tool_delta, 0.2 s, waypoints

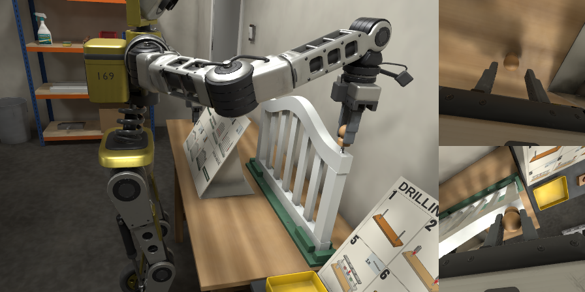R 292 249 640, 1 100 0, 1 0 -100, 29. L -86 521 1403, 0 100 -1, 21 -1 -98, 50. Base. Camera 588, 2 41 91, 100 -5 0

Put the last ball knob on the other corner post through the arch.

R500501507500500501472 L502500528500500500505 B500500500
